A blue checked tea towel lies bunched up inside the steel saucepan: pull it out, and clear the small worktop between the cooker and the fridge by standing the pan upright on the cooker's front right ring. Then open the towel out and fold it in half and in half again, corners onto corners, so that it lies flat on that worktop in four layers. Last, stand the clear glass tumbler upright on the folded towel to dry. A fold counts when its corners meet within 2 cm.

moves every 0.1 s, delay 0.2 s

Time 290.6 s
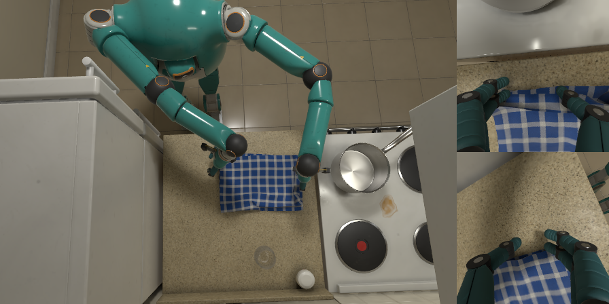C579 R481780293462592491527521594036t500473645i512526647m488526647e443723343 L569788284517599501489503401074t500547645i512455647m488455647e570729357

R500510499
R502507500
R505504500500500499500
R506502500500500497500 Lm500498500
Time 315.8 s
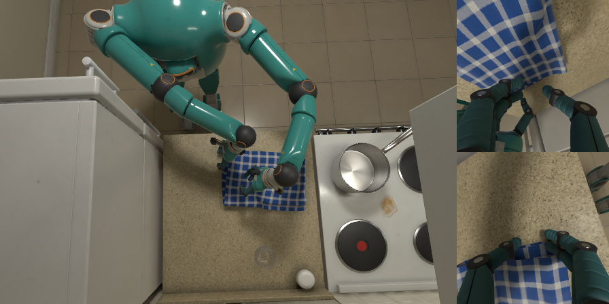C579 R489785299464592486521522595037t500473645i512526647m488529647e447726346 L511769273453589499449472419029t500524645i512477646m488477646e558734345

R499504502 L474507498495507505500
R499505500 L476506498496507504500
R500505500 L478505498496507504500
R500503500 L484504499497505503500
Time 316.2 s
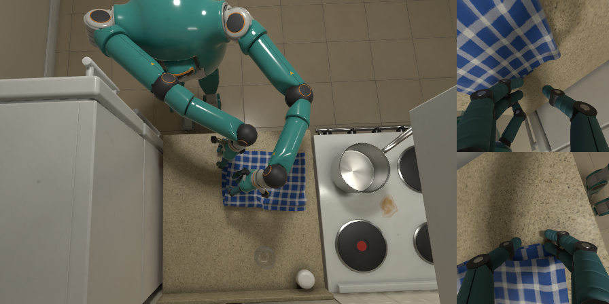C579 R489785301462591486520523595036t500473645i512526647m488526646e447726346 L500772272447585498442462428029t500524645i512477646m488477646e556738343

hold
hold
L500500500
hold
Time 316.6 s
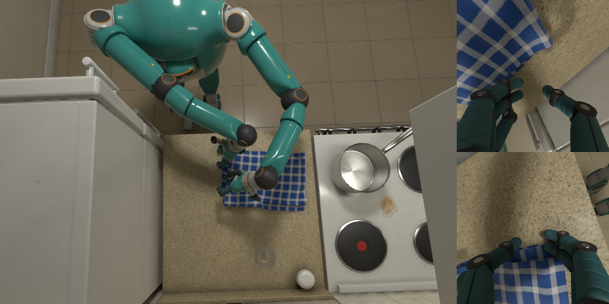C579 R489786301462591486520523595036t500473645i512526647m488526646e447726346 L493773272443582499439457433029t500524645i512477646m488477646e553740341

hold
R500502500
R500502499m500501501
R500501498
R500501497m500502501
R500502496
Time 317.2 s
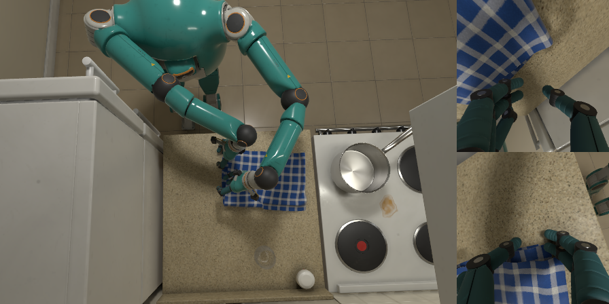C579 R489786301462591487520522595036t500473645i512526647m488525646e447727346 L493773272443582499439457433029t500524645i512477646m488477646e553740341

R500502496500500499500
R500502497
R499502497499500499500
hold
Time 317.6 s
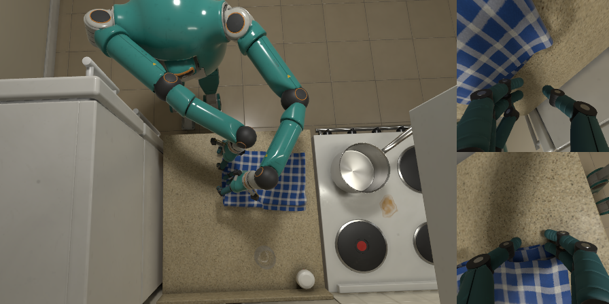C579 R489786299463592487520522596036t500473645i512526647m488526647e448728347 L493773272443582499439457433029t500524645i512477646m488477646e553740341

R500502499
hold
hold
R500499499500500500500
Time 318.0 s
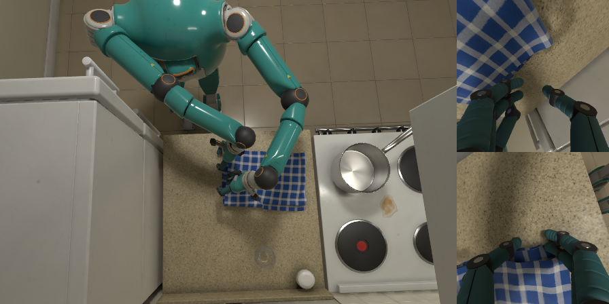C579 R489786299464592486520522595036t500473645i512526647m488526646e447727346 L493773272443582499439457433029t500524645i512477646m488477646e553740341

R500496499501500500500
R500495498501500499500
R501496497500500498500m500499500
R501498495500500498500
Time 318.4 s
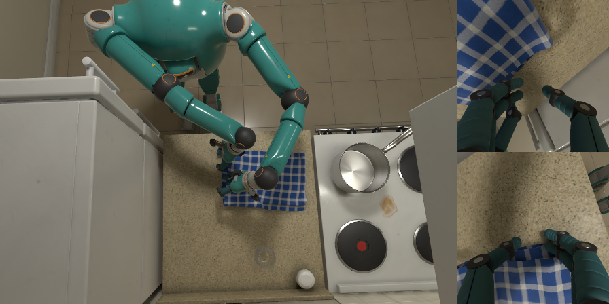C579 R489785299464592487520521596036t500473645i512526647m488527647e447727347 L493773272443582499439457433029t500524645i512477646m488477646e553740341

R500500494500500497500
R500502494500500497500
R500503493500500497500
R501505496500500498500
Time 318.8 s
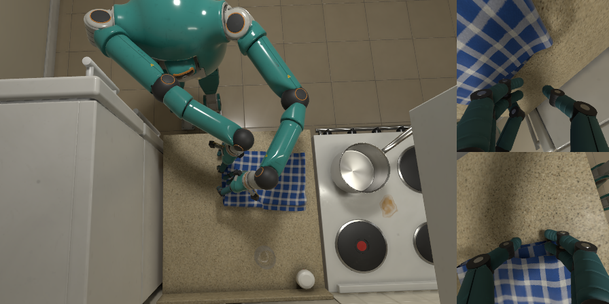C579 R489785296468594487521520596036t500473645i512526647m488526647e446726346 L493773272443582499439457433029t500524645i512477646m488477646e553740341

R501505498500500499500
hold
R500502500
hold
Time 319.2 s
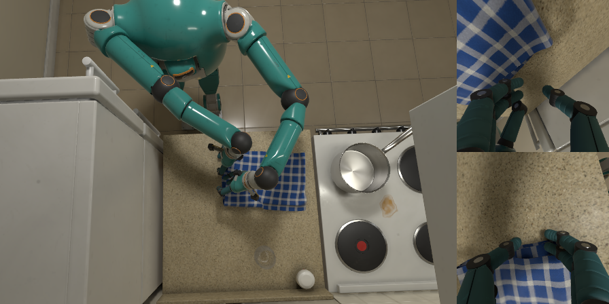C579 R490786295470595487521520596036t500473645i512526647m488526647e446727345 L493773272443582499439457433029t500524645i512477646m488477646e553740341

Rm500501500
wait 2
R500502499
Rm500502501
R500502500
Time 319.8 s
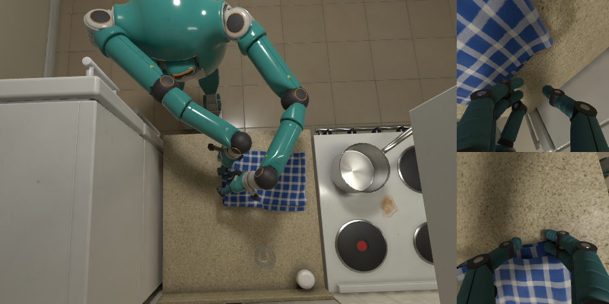C579 R490786295470595487521519596036t500473645i512526647m488525646e446727345 L493773272443582499439457433029t500524645i512477646m488477646e553740341

hold
hold
R501499499500498500500
R501495499500496500500m500503501
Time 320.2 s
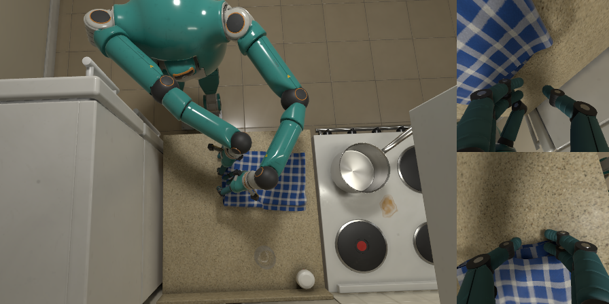C579 R489786295470595487521519596035t500473645i512526647m488525646e446727345 L493773272443582499439457433029t500524645i512477646m488477646e553740341

R501493501500497500500m500503501
R500492503500499501500m500501500
R500494509500500504500m500499500
R500496514500500506500
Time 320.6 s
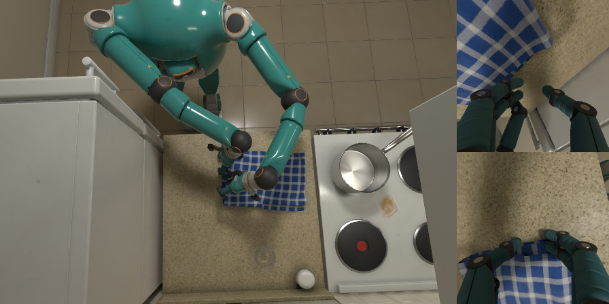C579 R490784295471595487518519597037t500473645i512526647m488528647e445725344 L493773272443582499439457433029t500524645i512477646m488477646e553740341

R500499517499501508500
R499502516499501507500
R500506512500500505500
R499507506500500503500
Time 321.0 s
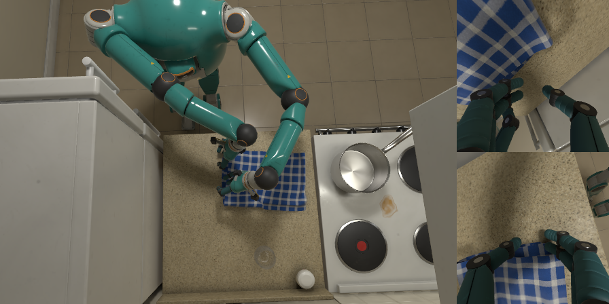C579 R490783301462591486516522596036t500473645i512526647m488527647e447725347 L493773272443582499439457433029t500524645i512477646m488477646e553740341

R500508503
R500507499
R500504497501500499500
R500502495501500498500
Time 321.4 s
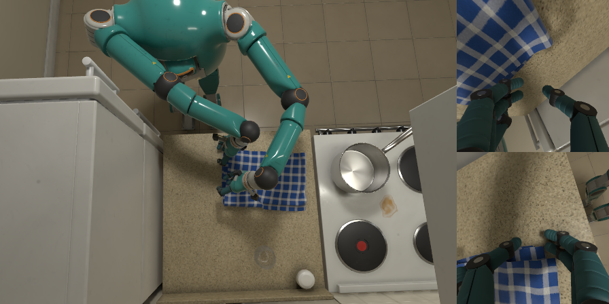C579 R489786304458590486516523596036t500473645i512526647m488527647e448726348 L493773272443582499439457433029t500524645i512477646m488477646e553740341

R500502493500500497500
R500501493
R499501494500500498500
R500501495500500497500
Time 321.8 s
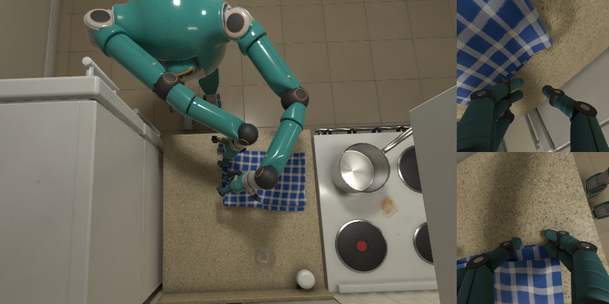C579 R489786302461591487516521596036t500473645i512526647m488526646e448727348 L493773272443582499439457433029t500524645i512477646m488477646e553740341

R500499494
R500498495500500498500
R500497496
R499496495500500498500
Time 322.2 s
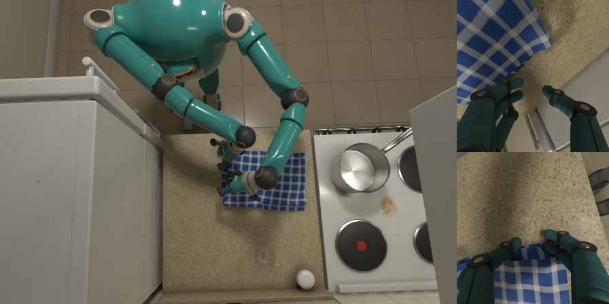C579 R489786299464592487517520596036t500473645i512526647m488526647e447727346 L493773272443582499439457433029t500524645i512477646m488477646e553740341

R500497495500499498500
R500498494500499497500
R501500494500500497500
R500500495
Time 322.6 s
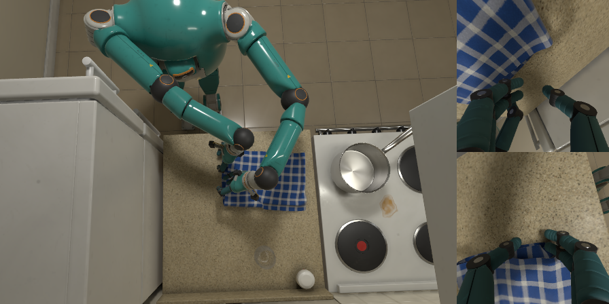C579 R489785297467593487517520597036t500473645i512526647m488526647e446726345 L493773272443582499439457433029t500524645i512477646m488477646e553740341

R500501498500500499500
R500500499
hold
hold
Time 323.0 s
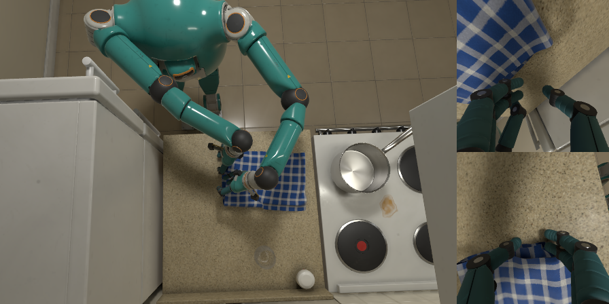C579 R489785296470594487517519597036t500473645i512526647m488527647e445726344 L493773272443582499439457433029t500524645i512477646m488477646e553740341

hold
hold
hold
R499499500
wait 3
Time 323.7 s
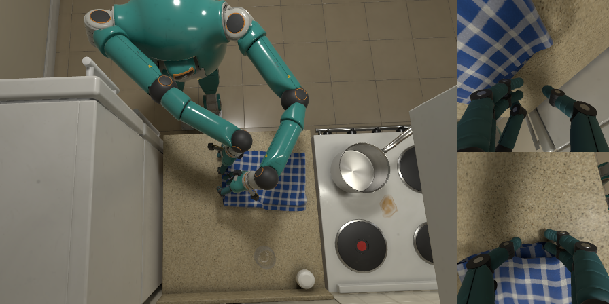C579 R489785295470594487517519597036t500473645i512526647m488527647e445725344 L493773272443582499439457433029t500524645i512477646m488477646e553740341

R501502499500500499500 L498508499
R501503498 L495516498
R501504497500500499500 L494520497
R501505498500500499500 L495518497
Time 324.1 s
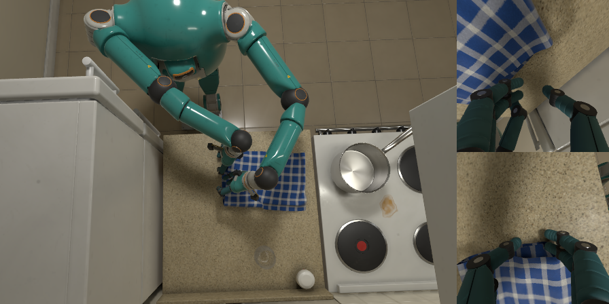C579 R489785295470594487518519597036t500473645i512526647m488527647e444725344 L492774272443582499439457433029t500524645i512477646m488477646e553741341

L497515498
L497511499
L498509499
L499508500
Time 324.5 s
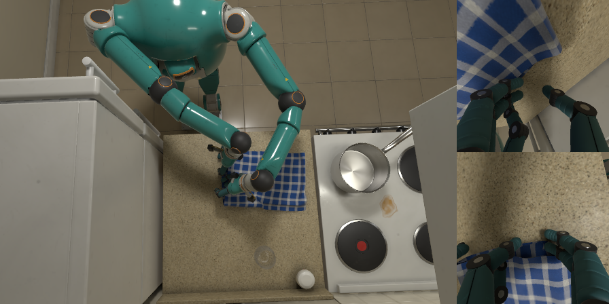C579 R490786295471595487518519597036t500473645i512526647m488526646e445726344 L490782271443582499439457433029t500524645i512477646m488477646e551744340

L500505500
hold
hold
Li500496502
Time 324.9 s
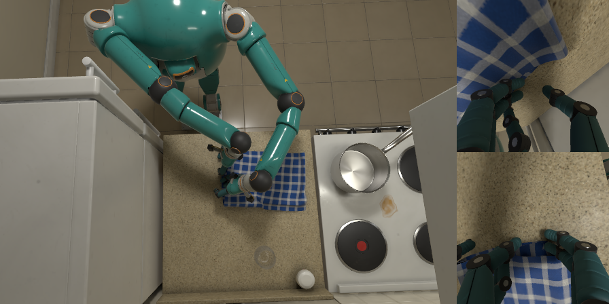C579 R490786295472595487518519597036t500473645i512526647m488526646e445726344 L490785271443582499439457433028t500524645i512479645m488477646e551746340

R500502499
Li500495502
Li500495502
R500503499
Li500494502
hold
Rm500502501 Li500493502
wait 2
Rm500503501 L500502498i500492502
L500502496
Rm500503502 L500502495i500492502
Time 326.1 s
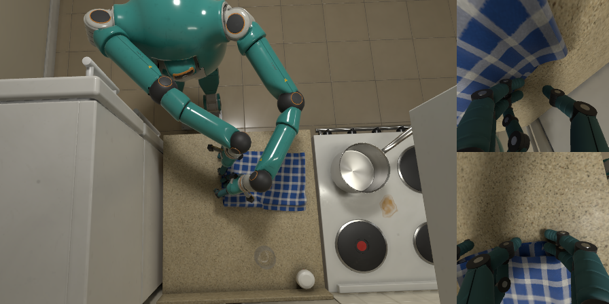C579 R490786295472595487518519597035t500473645i512526647m488525646e445727344 L490785271444583498439457433029t500524645i512479646m488477646e551745340

L501502495
Rm500503502 L501502494i500494502
L500502494
L500502494i500496502
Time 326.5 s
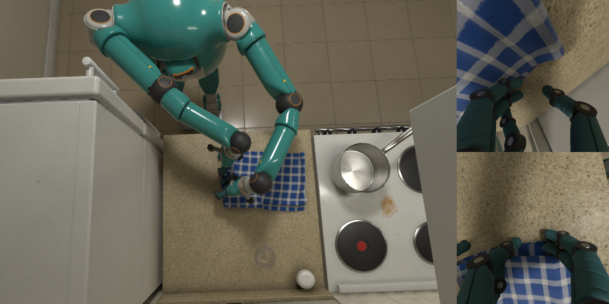C579 R490786295472595487518519597035t500473645i512526647m488525646e445727344 L490784269444583499439457433030t500524645i512476647m488477646e549745339

Rm500505502 L501503494
L501502494i500498501
L501502495i500498501
Li500499500
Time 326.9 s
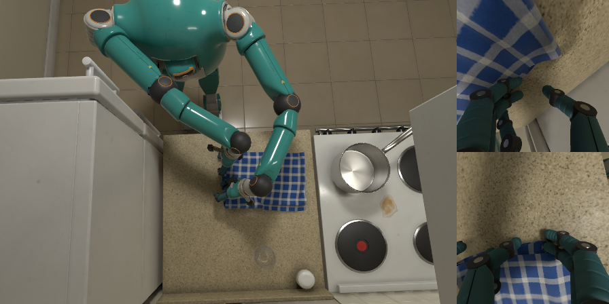C579 R490786295472595487518519597035t500473645i512526647m488525646e445727344 L490784267444583499439457433031t500524645i512474648m488477646e547745338

Rm500506501 L500502498
L500502498i500499500
Li500501500
Rm500506502
hold
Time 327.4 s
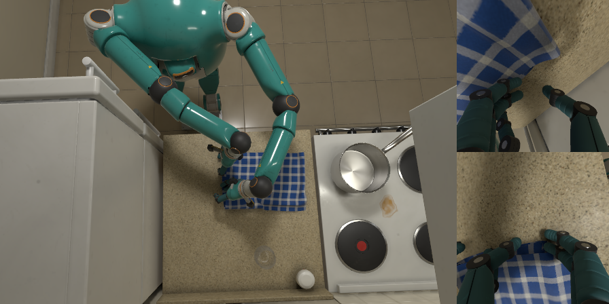C579 R490786295472595487518519597036t500473645i512526647m488525646e445726344 L490784266444583499439457433031t500524645i512475647m488477646e546744337

Li500501500
hold
Rm500506502 L500496499
L500490500
L499490506499502501500
R500503500 L498494512499504501500
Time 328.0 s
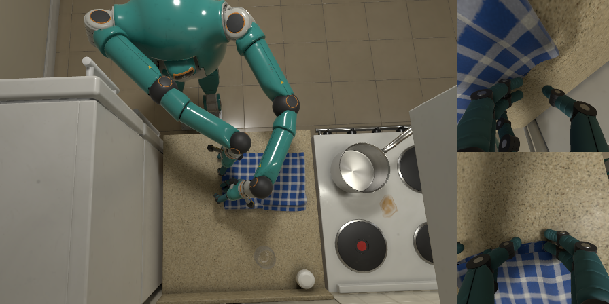C579 R490786294472595487518519597036t500473645i512526647m488526647e445726344 L490783266444583499439457433030t500524645i512476647m488477646e546744337

L498498516499505501500
L497500517500506501500
L497505512500504501500
L499507506
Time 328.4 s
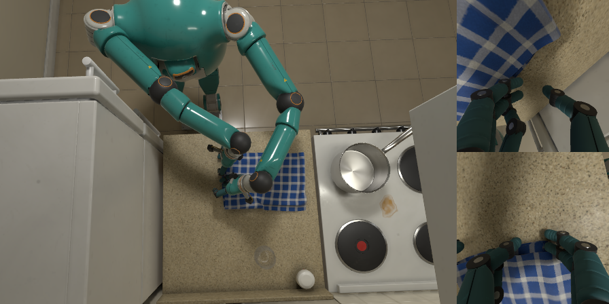C579 R490786294472595487518519597036t500473645i512526647m488526647e445726344 L489780272443582501436455438030t500524645i512476647m488477646e550744339

L500505503500501500500
L500502501
hold
hold
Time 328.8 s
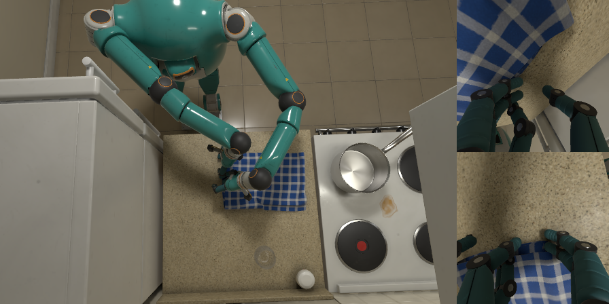C579 R490786294472595487518519597036t500473645i512526647m488526647e445726344 L488782274442582502434455440030t500524645i512476647m488477646e552745341

L500502499
L500504499
L500506500
L500506500
L500504500
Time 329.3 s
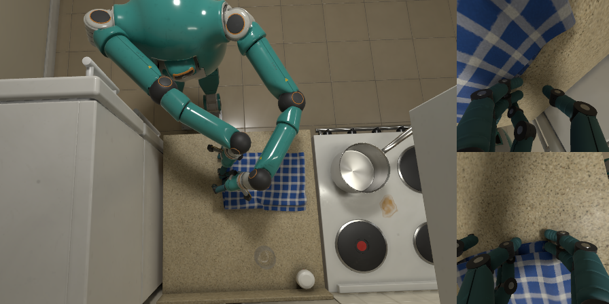C579 R490786294472595487518519597036t500473645i512526647m488526647e445726344 L488783274442582503434455440030t500524645i512476647m488477646e552746341

hold
Li500500499
L500502499
hold
Rm500506501 L500501497
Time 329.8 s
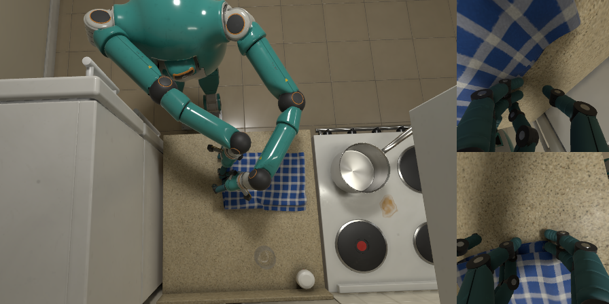C579 R490786294472595487518519597036t500473645i512526647m488526647e445726344 L488785274442582503434455440029t500524645i512478646m488477646e552746341

L500501496i500499501
L500502495
L501502495
L501502495i500499501
